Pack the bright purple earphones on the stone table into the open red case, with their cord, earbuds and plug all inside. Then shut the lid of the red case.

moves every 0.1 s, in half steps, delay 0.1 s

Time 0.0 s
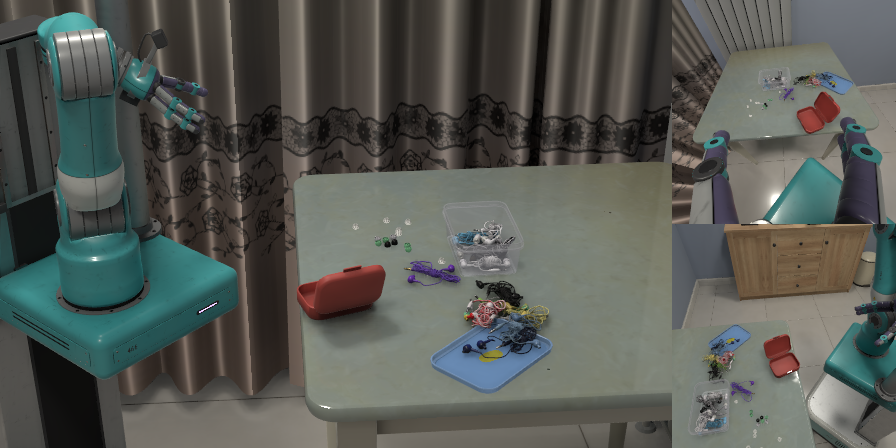C527 R440662671586550505504504400106t500437622i510562623m490562623e412621607

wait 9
R502500500t500501500i500499500m500499500
R510506500494502503500t500509500i500491500m500491500
R523514502489504504500t500512500i500488500m500488500
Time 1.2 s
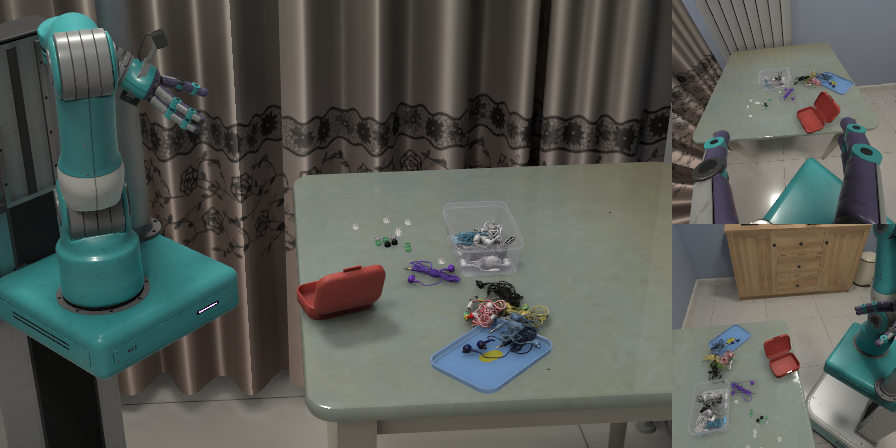C527 R441662671586550505504504400106t500437622i510562623m490562623e412621607

R533520502485508507500t500511500i500489500m500489500
R527516502489506506500t500509499i500490499m500490499
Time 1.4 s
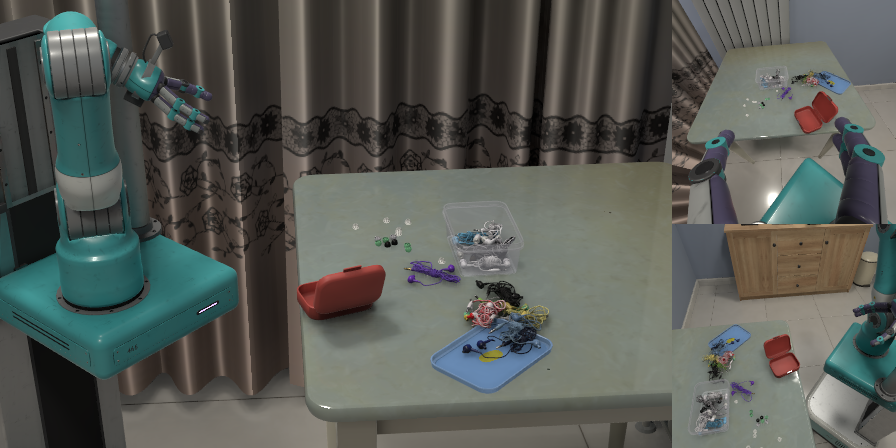C527 R442662671586551503503501400101t500441623i510557624m490557624e409620607

R512508500t500507499i500489497m500489497
Rt500506500i500489494m500489494
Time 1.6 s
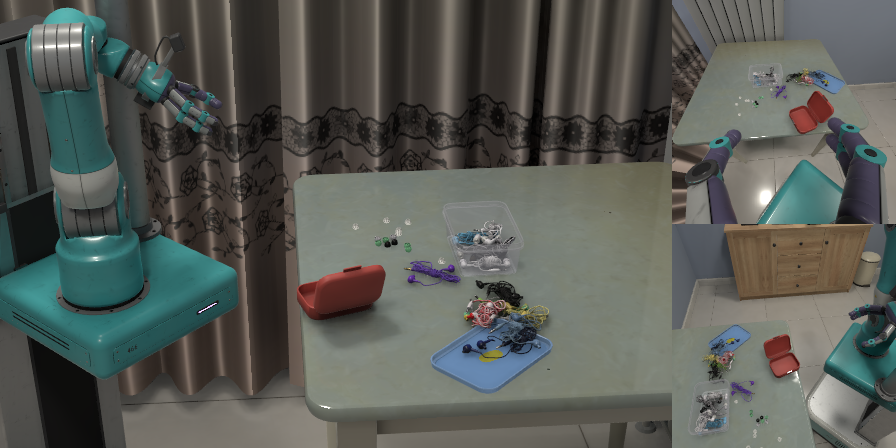C527 R446665671584554497499495400085t500450623i510549624m490549624e405619609

Rt500506498i500487488m500487488
Rt500507495i500488488m500488488
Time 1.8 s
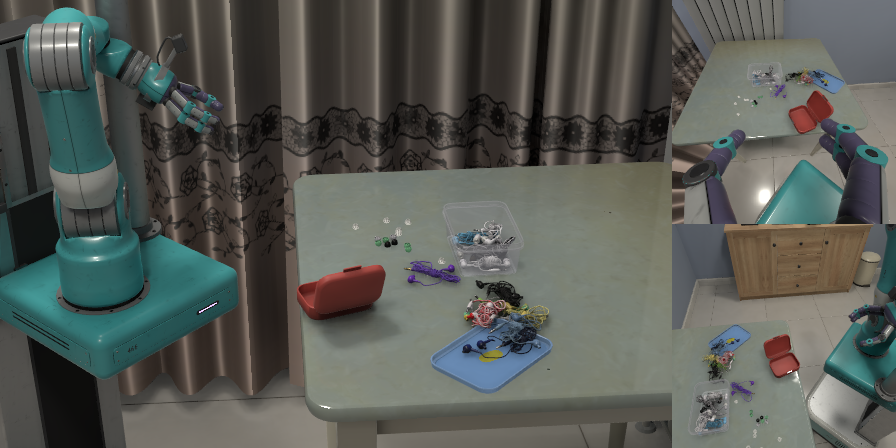C527 R446665671584554497499495400073t500454622i510541621m490541621e405619609

Rt500507493i500489491m500489491
Rt500509490i500490496m500490496
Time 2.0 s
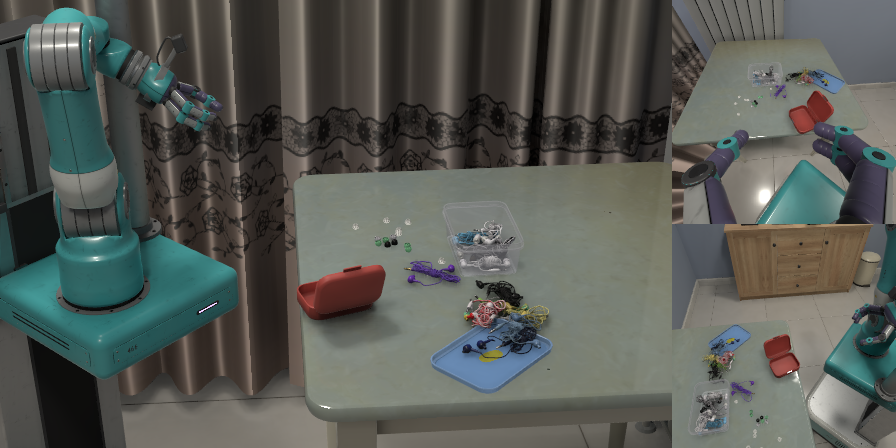C527 R446665671584554497500495400060t500458621i510532613m490532613e405619609

Rt500511490i500491499m500491499
Rt500509493i500495500m500495500
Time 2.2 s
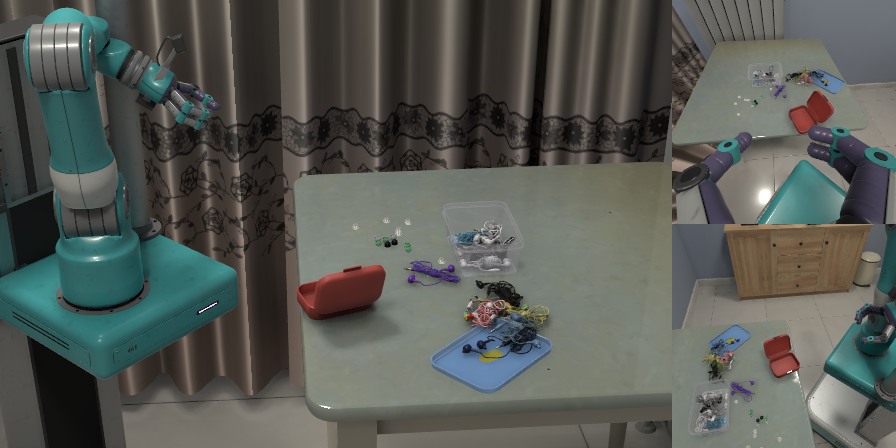C527 R446665671584554497500495400050t500463616i510527609m490527609e405619609

Rt500507496i500496500m500496500
Rt500505499
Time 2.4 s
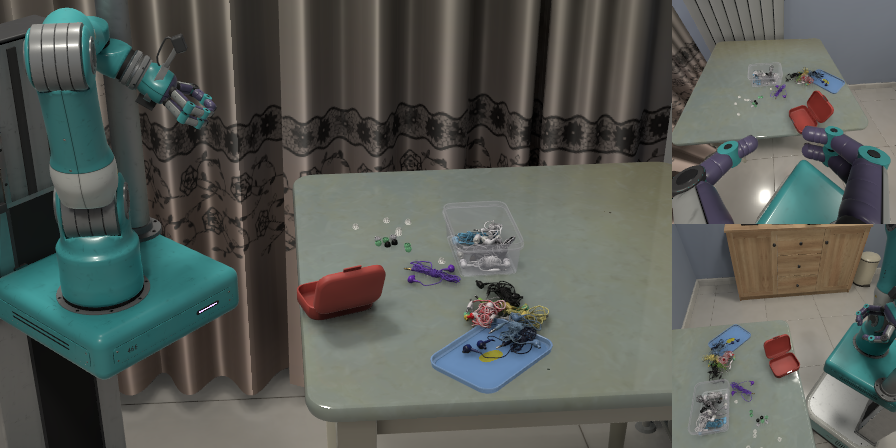C527 R446665671584554497500495400038t500470609i510522609m490522609e405619609

Rt500505500
R504500497t500506500
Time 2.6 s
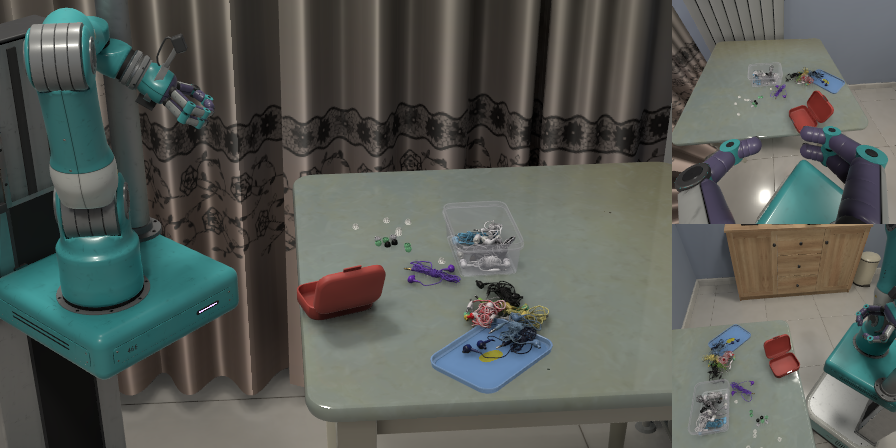C527 R446665671584554497500495400033t500473608i510521609m490521609e405619609

R516502487500502502500
R530508475499502504500
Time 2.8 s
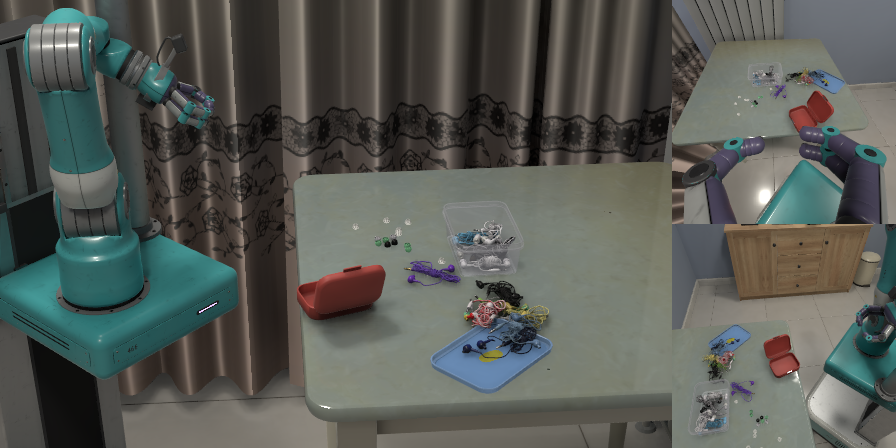C527 R446665671584554497500495400030t500476608i510520609m490520609e404619609

R547512466497504509500
R560516461497504509500
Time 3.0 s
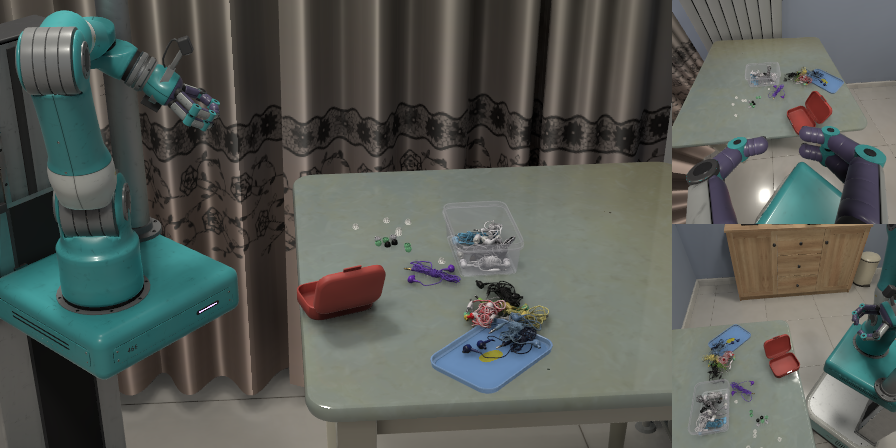C527 R449666668583555496499495400027t500478608i510520609m490520609e401620606

R569522464497506509500
R574530471497506509500
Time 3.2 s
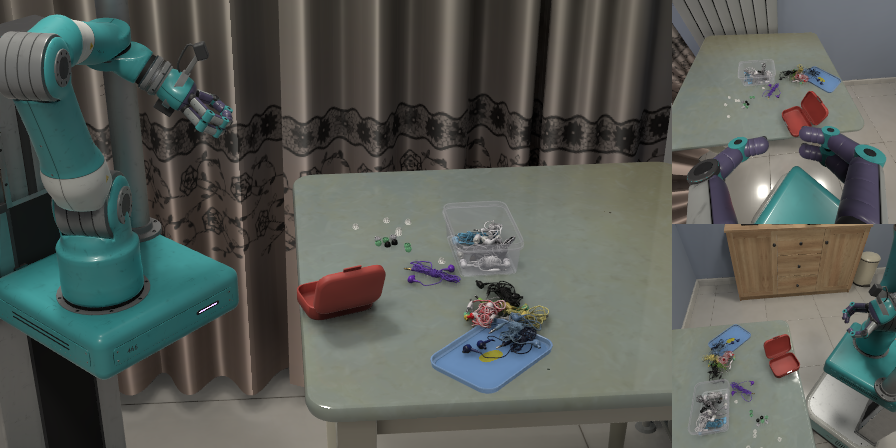C527 R456668664581558494497494400027t500479608i510520609m490520609e394621605

R587542485498506511500
R599552495498508513500
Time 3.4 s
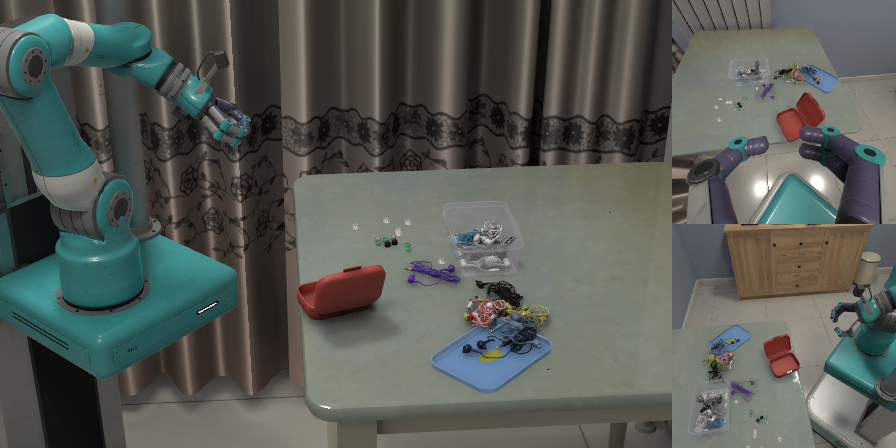C527 R463671661579561491495493400027t500479608i510520609m490520609e386620611

R605562506498508514500
R604568517496508515500
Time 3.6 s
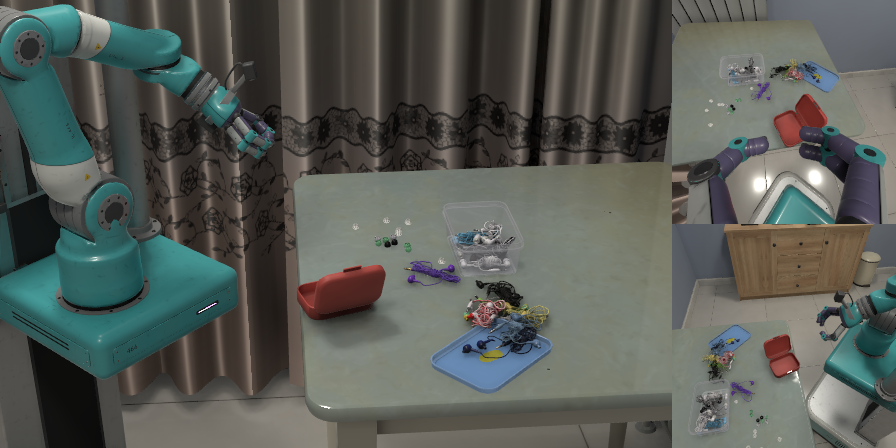C527 R473676660576564489492491401027t500479608i510520609m490520609e387616623

R603572523496508515500
R603572523496508515500
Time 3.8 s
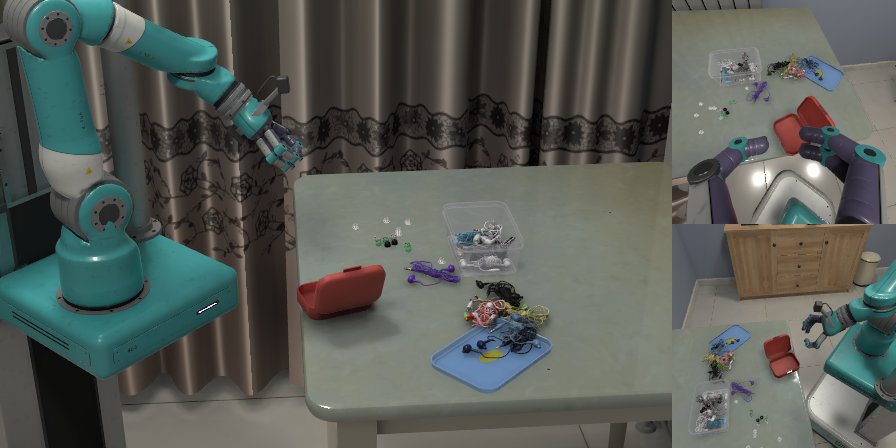C527 R481681661572568487491490401027t500479608i510520609m490520609e397613634

R605570523496508515500
R604570525496510513500
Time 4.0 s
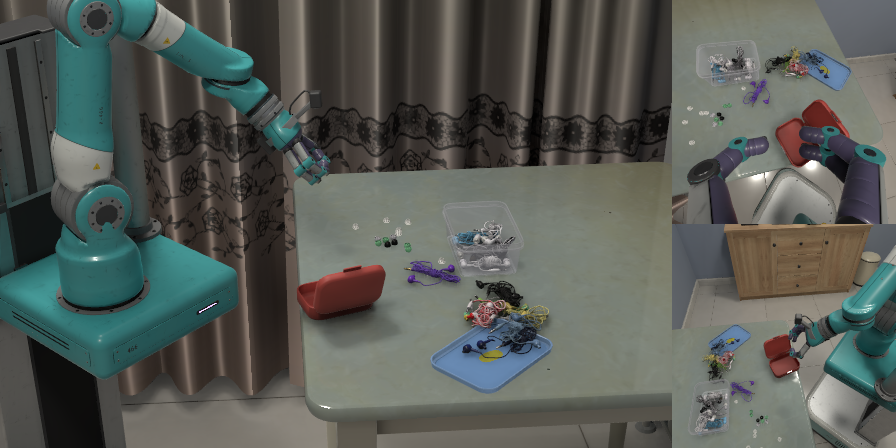C527 R494691664567572482487488402027t500479608i510520609m490520609e410614643

R604572527496510513500
R604574525498508514500
